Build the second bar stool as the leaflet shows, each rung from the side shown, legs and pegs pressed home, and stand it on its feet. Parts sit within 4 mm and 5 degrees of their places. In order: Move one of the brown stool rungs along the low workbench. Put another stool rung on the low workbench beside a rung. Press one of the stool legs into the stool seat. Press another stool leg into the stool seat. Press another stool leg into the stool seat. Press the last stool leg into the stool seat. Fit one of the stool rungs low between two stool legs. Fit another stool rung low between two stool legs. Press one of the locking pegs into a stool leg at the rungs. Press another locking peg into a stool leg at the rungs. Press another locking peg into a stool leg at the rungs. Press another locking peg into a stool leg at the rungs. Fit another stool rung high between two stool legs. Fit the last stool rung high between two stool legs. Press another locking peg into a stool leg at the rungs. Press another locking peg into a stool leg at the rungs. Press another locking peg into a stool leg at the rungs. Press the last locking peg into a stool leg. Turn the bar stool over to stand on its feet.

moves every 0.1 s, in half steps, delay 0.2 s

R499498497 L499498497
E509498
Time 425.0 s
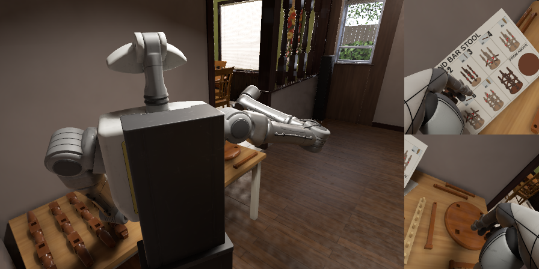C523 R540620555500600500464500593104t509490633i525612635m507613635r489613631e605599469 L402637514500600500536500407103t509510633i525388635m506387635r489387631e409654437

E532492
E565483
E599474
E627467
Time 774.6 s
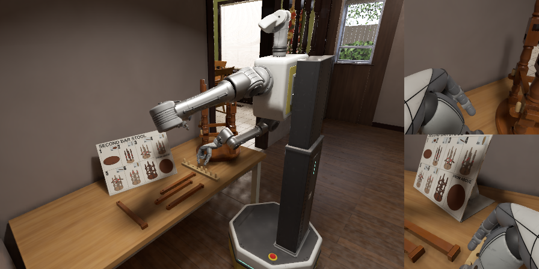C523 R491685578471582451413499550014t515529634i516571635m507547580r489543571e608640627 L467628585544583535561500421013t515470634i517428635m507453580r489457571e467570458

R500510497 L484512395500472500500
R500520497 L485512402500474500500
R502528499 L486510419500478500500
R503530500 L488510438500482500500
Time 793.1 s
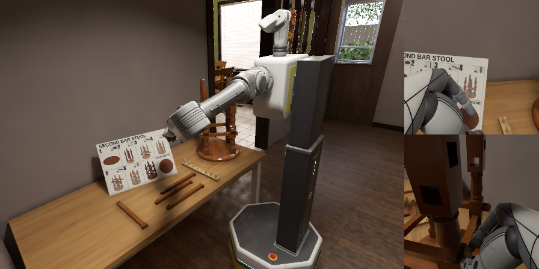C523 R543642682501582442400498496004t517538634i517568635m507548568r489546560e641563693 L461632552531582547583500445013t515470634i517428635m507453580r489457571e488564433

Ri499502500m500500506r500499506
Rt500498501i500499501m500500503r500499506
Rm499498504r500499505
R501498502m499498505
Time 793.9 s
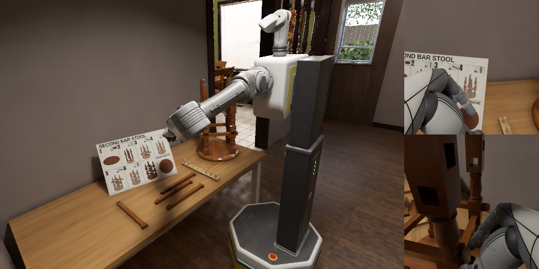C523 R543641684501582442400498496013t515530634i516572636m506546579r489544571e640563693 L461632552531582547583500445013t515470634i517428635m507453580r489457571e488564433

R525468531
R552470517502502499500m500501501
R577478494502504499500
R591494473500504497500
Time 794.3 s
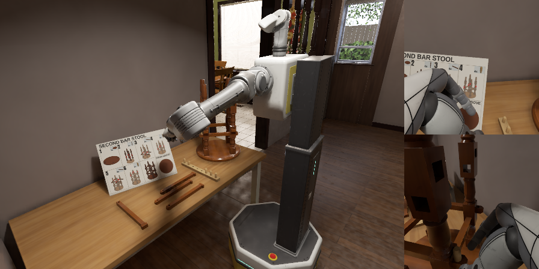C523 R547636689500582442400498497013t515530634i516572636m507547580r489544571e644559692 L460633552532582547583500445013t515470634i517428635m507453580r489457571e488564433

R592510461500506497500
R583526453499506498500
R574542445500508500500
R563554441500510500500
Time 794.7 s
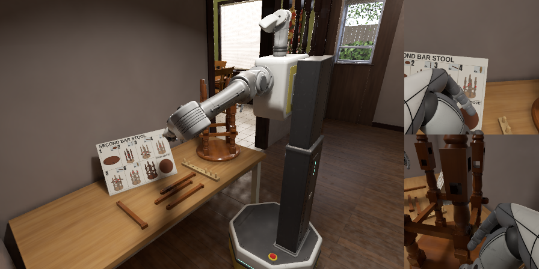C523 R567638681499582443400500502013t515530634i517572636m507547580r489544571e660552688 L461632552531582547583500445013t515470634i517428635m507453580r489457571e488564433

R562560442500510500500
R556560439499510498500
R550558431500510500500
R540552422500510500500
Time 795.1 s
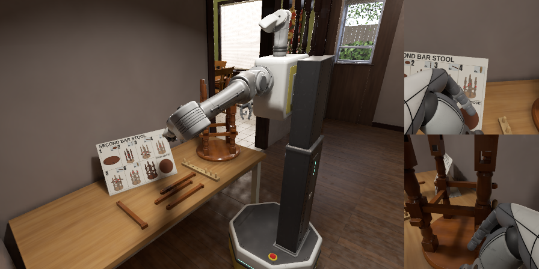C523 R578649670495582443400500508013t515530634i517572636m507547580r489544571e670555683 L461632552532582547583500445013t515470634i517428635m507453580r489457571e488564433

R530544414500510500500
R519536410500510500500
R510532404500510500500
R503530405500510500500
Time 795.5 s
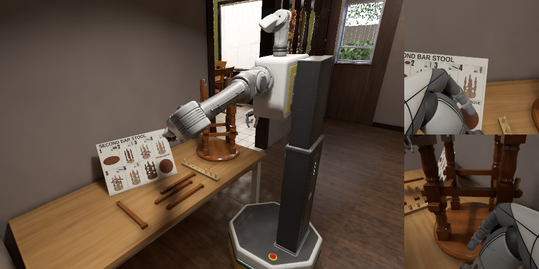C523 R584659653491582444401500516013t515530634i517572636m507547580r489544571e677561677 L461632552531582547583500445013t515470634i517428635m507453580r489457571e488564433

R499526403501510502500
R493522403501510502500
R486518400500510500500
R475516402500508500500
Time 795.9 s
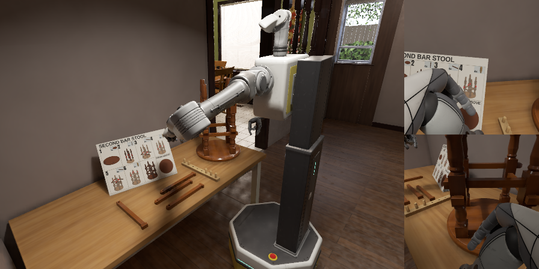C523 R584665633487582445403500523013t515530634i517572636m507547580r489544571e684574670 L461632552531582547583500445013t515470634i517428635m507453580r489457571e487564433

R462514405500508500500
R451512411500508500500
R445512416500508500500e465590472
R440512420500508500500e453592471
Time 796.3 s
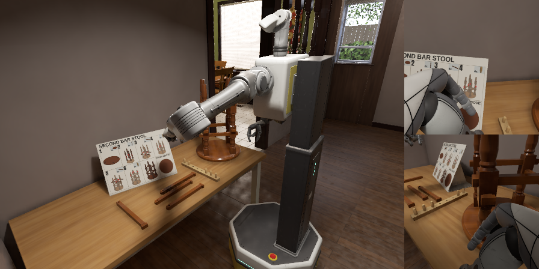C523 R576668614484582445404500529013t515530634i517572636m507547580r489544571e682591663 L461632552531582547583500445013t515470634i517428635m507453580r489457571e487564433

R433512423501506502500e445594467
R428510427501506502500e437592464
R426508431500506500500
R426508437
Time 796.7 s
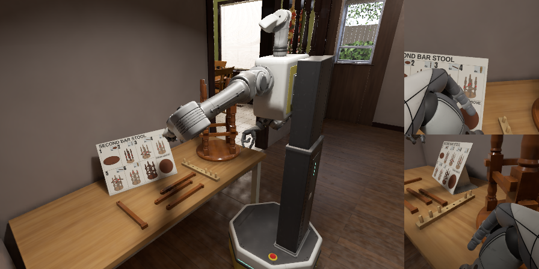C523 R560671596480582447406500534013t515530634i517572636m507547580r489544571e671611656 L461632552531582547583500445013t515470634i517428635m507453580r489457571e487564433

R422510442500502500500
R420512449e414562470
R419512455e410550478
R416514460501498502500e407542480
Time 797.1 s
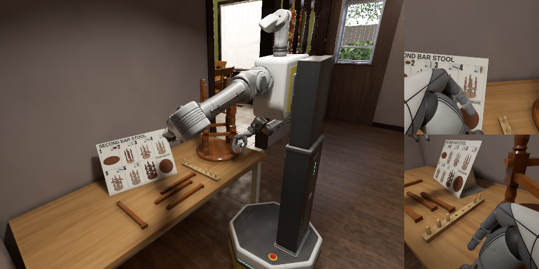C523 R545674585480582447407500536013t515530634i517572636m507547580r489544571e655626648 L461633552531582547583500445013t515470634i517428635m507453580r489457571e487564433

R410514462501496502500
R407514465
R407512467
R406516473500500503500
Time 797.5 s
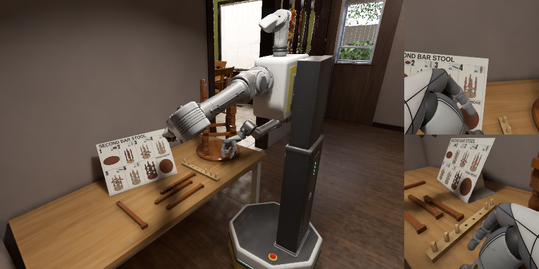C523 R524677576481582447406500534013t515530634i517572636m507547580r489544571e634634643 L460633552531582547583500445013t515470634i517428635m507453580r489457571e487564433

R406522479e409514473
R412524484
R426520488501500502500
R447518492
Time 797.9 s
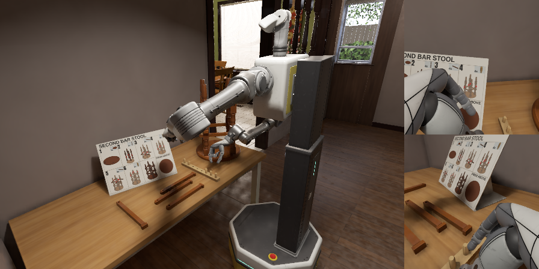C523 R504682572480582446406499533013t515530634i517572636m507547580r489544571e616637637 L460633552531582547583500445013t515470634i517428635m507453580r489457571e488564433

R472522497
R490518500
R500510503
hold
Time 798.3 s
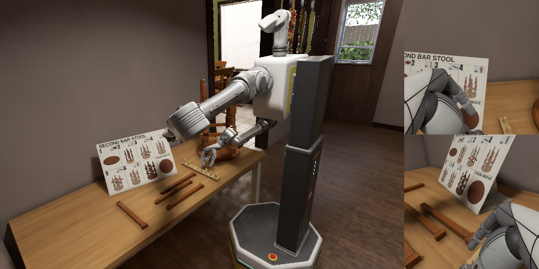C523 R499686571480582447406499533013t515530634i517572636m507547580r489544571e609638633 L460633552531582547583500445013t515470634i517428635m507453580r489457571e488564433

hold
hold
R500504500500502503500
R497512500501502504500
R499518498
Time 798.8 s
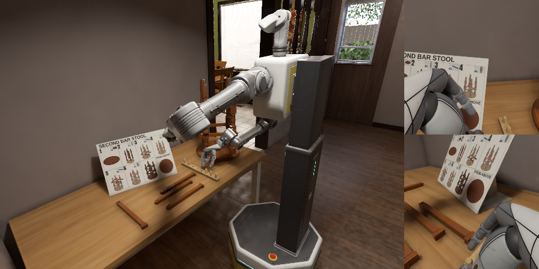C523 R498687571479582447406498534013t515530634i517572636m507547580r489544571e609638632 L460633552532582547583500445013t515470634i517428635m507453580r489457571e488564433

R501522502
R501522502
R503520500
R502514499
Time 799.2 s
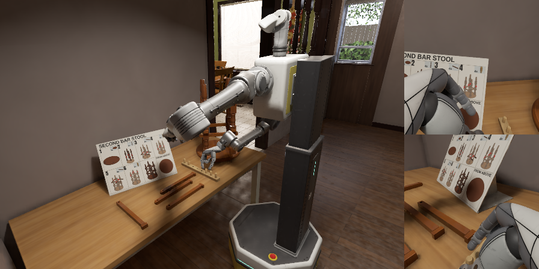C523 R498691571478582447406497534013t515530634i517572636m507547580r489544571e610640629 L460633552532582547583500445013t515470634i517428635m507453580r489457571e488564433

R503508500
hold
R503500500
hold
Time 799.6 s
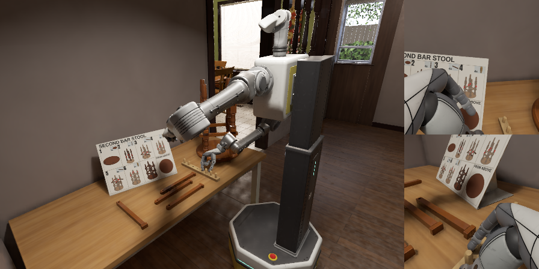C523 R498694571478582447406497534013t515530634i517572636m507547580r489544571e611640628 L460633552532582547583500445013t515470634i517428635m507453580r489457571e488564433

hold
R501500502
hold
R501500502
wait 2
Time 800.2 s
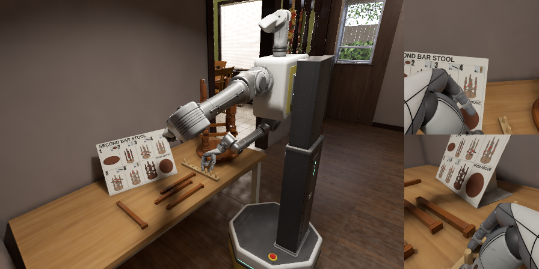C523 R498694571478582447406497534013t515530634i517572636m507547580r489544571e611640628 L460633552532582547583500445013t515470634i517428635m507453580r489457571e488564433

hold
Rt501504500i500494500
Rt501505500i500493500
Rt501505500i501493500
Rt501505500i501492499
Rt501504500i501493500
Rt500502500
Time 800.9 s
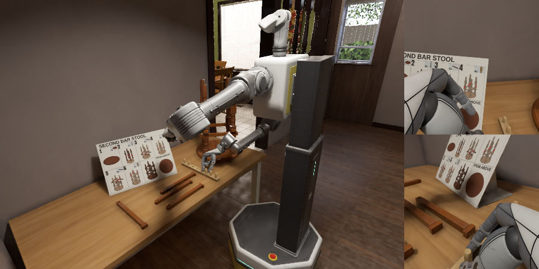C523 R498694571478582447406497534005t516535634i517565636m507547580r489544571e611640628 L460633552532582547583500445013t515470634i517428635m507453580r489457571e488564433

Rt501510497i502489496m500500499r500500499
Rt502521492i504479490m500500496r500500497
Rt503529488i505473486
Rt503527488m500500497r500500497
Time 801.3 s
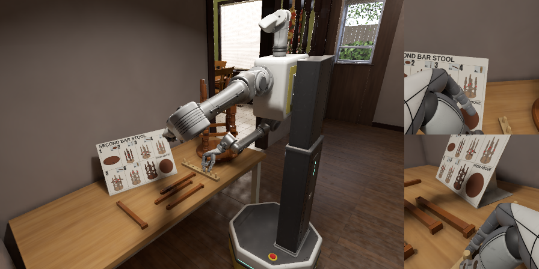C523 R498694571478582447406497534000t516537634i519560636m507547579r489544570e611640628 L460633552532582547583500445013t515470634i517428635m507453580r489457571e488564433

Rt503527488i503474487m500500497r500500497
R501496502t503526489m500500497r500500497
R501490502t503526489m500500497r500501497
R501484502t503526489m500500497r500501497e493494513
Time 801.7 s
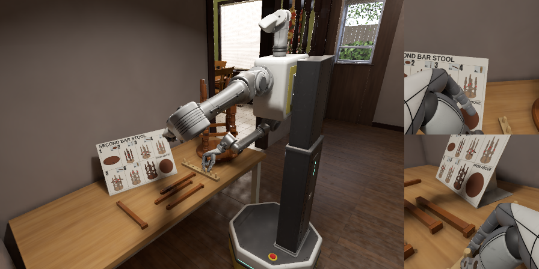C523 R498694571478582447406497534000t517539633i518559635m507547575r489544566e611640628 L460633552532582547583500445013t515470634i517428635m507453580r489457571e488564433

R502480499t503526489m500500497r500501497
R500474500t503526489m500500497r500501497
R501466504t503526489m500500497
R502460506t503526489m500500497r500501498
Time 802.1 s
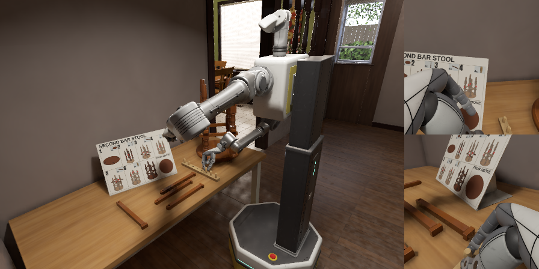C523 R498690571478582447406497534000t517539634i518559635m507548571r489545562e610639630 L460633552532582547583500445013t515470634i517428635m507453580r489457571e488564433

R505458503t503526489m500501498r500501499
R521460501t503526489m500501498
R551462505499498498500t503526489e532492530
R579468508t503526489e557490536
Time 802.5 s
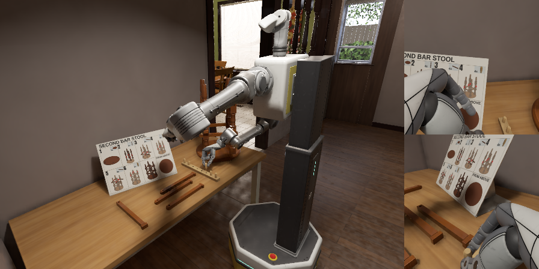C523 R498683572478582447406497534000t517539634i518559635m507548568r489546560e611638634 L460633552532582547583500445013t515470634i517428635m507453580r489457571e488564433

R593468510497500497500t503526489e570490533
R600470512t502526489e581488530
R602474518t502526489
R601482526499500498500t502526489
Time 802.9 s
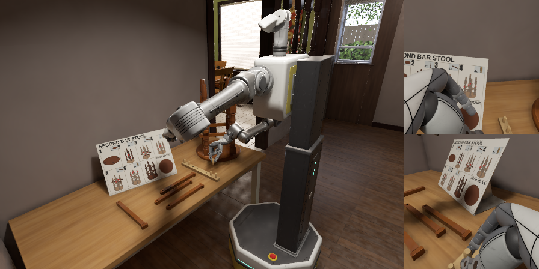C523 R517675574479582447406499534000t517539634i518559635m507549568r489547560e625636641 L461632552532582547583500445013t515470634i517428635m507453580r489457571e488564433

R599488536499502498500t502526489
R596492543t502526489e596462530
R595494547499502498500t502526489e596454533
R593494551t502526489e596444533
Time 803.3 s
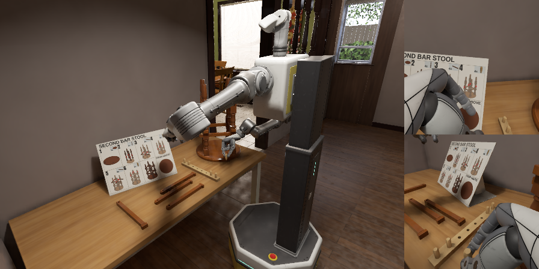C523 R534672580479582447406499535000t517539634i518559635m507549568r489547560e646630646 L461633552532582547583500445013t515470634i517428635m507453580r489457571e488564433

R592494557t502526489e596434533
R591492565500496500500t502526489e591422539
R585492573500494500500t502526489e581412545
R579492578498494501500t502526489e569406547
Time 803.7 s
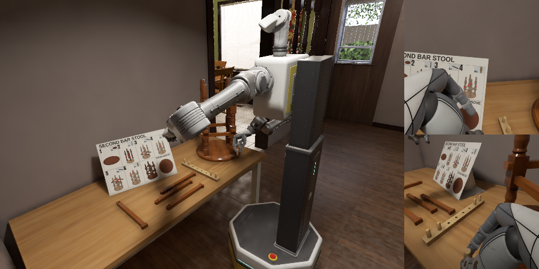C523 R553671591479582447407500536000t517539634i518559635m507549568r489547560e666617653 L461632552532582547583500445013t515470634i517428635m507453580r489457571e488564433

R577496579498494501500t502526489
R573494580500492500500t502526489
R568488581500492500500t502526489
R561484585500492500500t502526489
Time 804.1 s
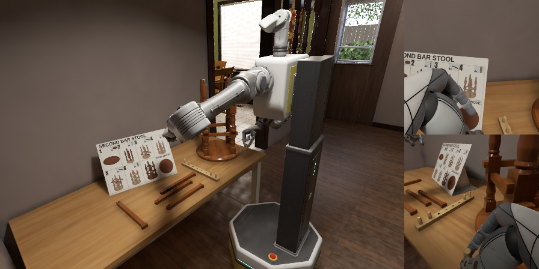C523 R569670607482582446405500532000t517539634i518559635m507549568r489547560e679598661 L461633552532582547583500445013t515470634i517428635m507453580r489457571e487564433

R552482587500490500500t502526489
R540480591500490500500t502526489
R530476594500490500500t502526489
R520472597500490500500t502526489
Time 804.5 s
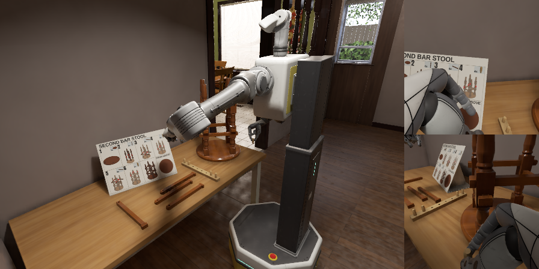C523 R581666624485582445403500525000t517539634i518559635m507549568r489547560e684579667 L461632552531582547583500445013t515470634i517428635m507453580r489457571e487564433

R510472598500490500500t502526489
R501474600500492500500t502526489
R494472600500492500500t502526489e465452533
R486468597500490500500t502526489e461460531
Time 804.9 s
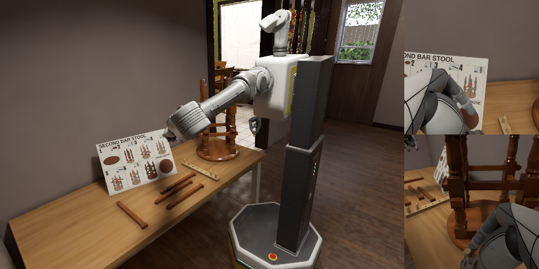C523 R585661645489582444402499518000t517539634i518559635m507549568r489547560e680564675 L461632552531582547583500445013t515470634i517428635m507453580r489457571e487564433

R479462592500490500500t502526489e460466530
R468456588500490500500t502526489e459474528
R459458582499490498500t502526489e451486529
R451454579500490500500t502526489
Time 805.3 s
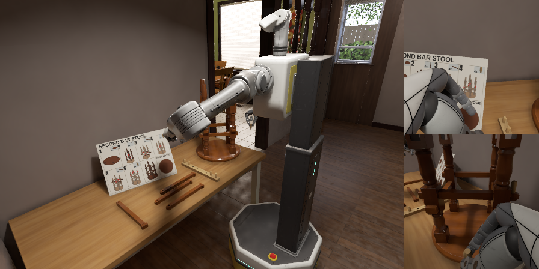C523 R581654665493582443401499512000t517539634i518559635m507549568r489547560e672557681 L461633552531582547583500445013t515470634i517428635m507453580r489457571e488564433

R445452581500492500500t502526489
R442452578502492499500t502526489
R440452575502492499500t502526489
R434458564500492500500t502526489
